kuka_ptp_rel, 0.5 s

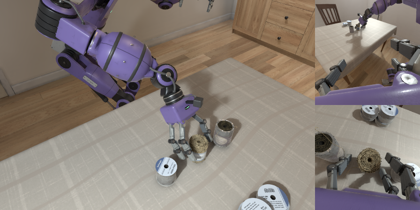R joints -7 99 11 95 50 -39 -105, 558 -661 48, 50 -41 -76, -62 -78 0, 95. L joints 58 51 0 115 -66 82 -25, 499 53 245, -12 -91 -40, -96 0 29, 128. Torso joints 331. Camera 520 -1122 627, -14 73 -67, 99 17 -2

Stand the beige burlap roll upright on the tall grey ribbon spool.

R: PTP_REL {A1 -0.32, A2 -0.16, A3 0.40, A4 0.06, A5 -0.10, A6 -0.03, A7 -0.10}
R: GRIP(56.1)
